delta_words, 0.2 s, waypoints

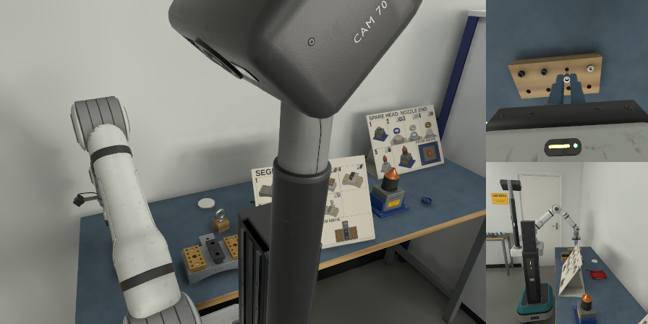R -415 717 847, 0 100 1, -37 -1 93, 10. Base. Camera 806, 0 47 88, 100 0 0

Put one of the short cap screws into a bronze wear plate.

R right 15 up 5 near 2 ccw 3 tipright 1 close 10
